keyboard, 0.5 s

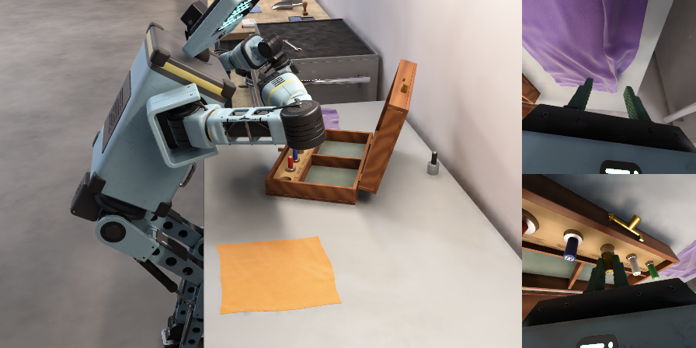R 92 724 1578, 38 91 18, -43 0 90, 14. L 117 721 1982, 49 86 -10, 20 -1 98, 56. Base. Camera 794, -2 47 88, 100 4 0

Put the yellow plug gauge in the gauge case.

R> f11 x14
